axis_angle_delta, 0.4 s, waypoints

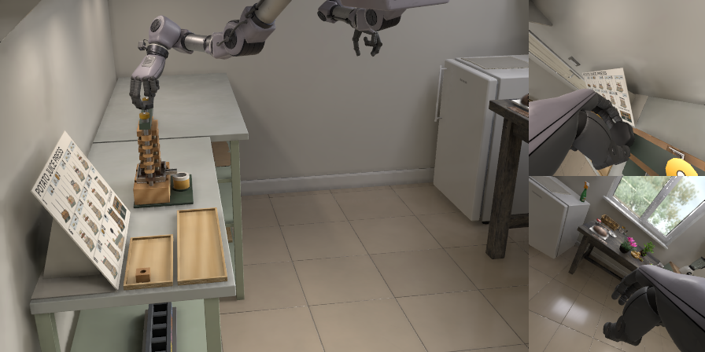R 540 -491 330, 0 0 -100, -60 -80 0, 39, tips 14 20 124, 23 74 125, 5 73 126, -11 40 66, -27 38 59. L 564 425 295, 0 0 -100, 44 -90 0, 36, tips 15 -21 124, 23 -73 125, 5 -72 125, -11 -40 63, -27 -38 56. Base. Camera -1038 1212 757, 74 -56 -37, -61 -79 -2

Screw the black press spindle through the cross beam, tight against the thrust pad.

right position: 0.0 0.1 0.0; rotation: -0.11 -0.18 0.98 0.3; gripper: 4.0; thumb: 0.0 0.0 0.0; index: 0.0 0.0 0.0; middle: 0.0 0.0 0.0; ring: 0.0 0.0 0.0; little: 0.0 0.0 0.0
left position: 0.1 0.0 0.0; rotation: 0.00 -0.01 -1.00 34.3; gripper: 2.2; thumb: 0.3 -2.4 -0.6; index: -0.1 1.3 -0.2; middle: 0.0 1.0 -0.3; ring: 0.0 0.0 -0.4; little: 0.0 -0.1 -0.3
base: 0.0 0.0 0.0
